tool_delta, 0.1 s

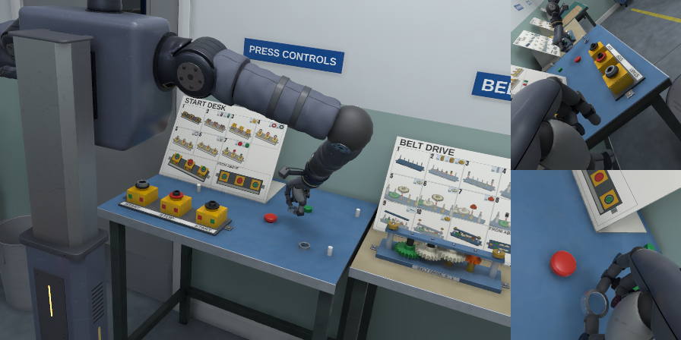R 168 645 1280, 1 100 0, -34 0 94, 16, tips 17 25 107, 17 67 108, 7 45 63, -10 42 56, -22 42 51. L -525 529 1529, 22 97 -13, -83 26 49, 19, tips 15 -23 125, 15 -70 125, 6 -43 74, -10 -41 66, -22 -39 59. Camera 700, 3 38 93, 100 -8 0

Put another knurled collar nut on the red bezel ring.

R514509485500501481485t501508496i502490496m500500500r500500501l500500500 L500500500500500500501t500500500i500501500m500500500r500500499l500500499
